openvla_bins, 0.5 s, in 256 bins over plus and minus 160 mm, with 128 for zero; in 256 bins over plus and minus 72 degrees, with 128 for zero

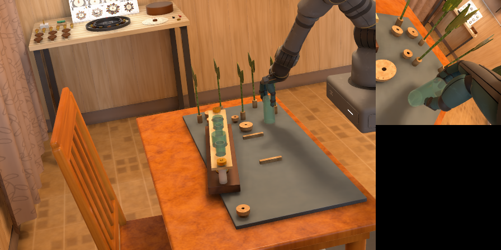R 278 -82 1836, 11 90 43, -39 -36 85, 32, tips 13 17 105, 18 62 105, 3 61 105. Base. Camera 845, -11 -89 -43

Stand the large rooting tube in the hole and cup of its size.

126 115 122 128 128 128 54 128 128 128 128 128 128 128 128 128 128 128 128
